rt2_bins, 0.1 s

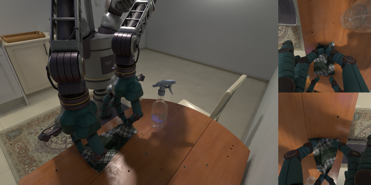R 714 -557 838, -1 -1 -100, -100 -5 1, 61, tips 0 -47 232, 37 164 207, 0 43 235, -37 164 206. L 704 -337 854, 0 0 -100, 100 6 0, 0, tips 0 18 232, 37 -138 227, 0 -10 235, -37 -124 232. Camera 1115 -720 1354, -56 64 -53, 74 67 2

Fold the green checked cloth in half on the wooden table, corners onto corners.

0 129 128 128 128 128 128 205 128 131 128 128 128 128 128 125 128 128 128 128 128 128 128 128 128 128 255 128 128 128 128 128 128 128 128 128 128 128 128
